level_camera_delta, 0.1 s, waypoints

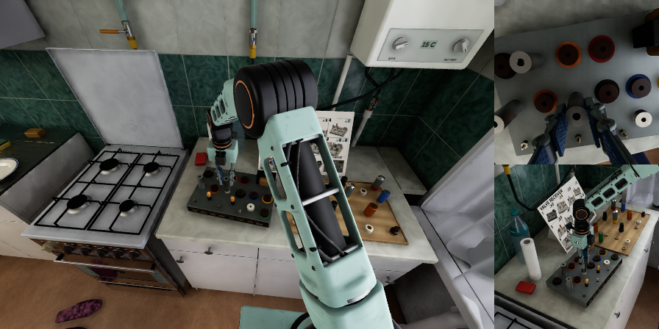R -83 593 530, 0 100 0, 99 0 -13, 26. Base. Camera 713, 0 69 72, 100 0 0

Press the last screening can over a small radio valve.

R500503500500501501492 B499500500
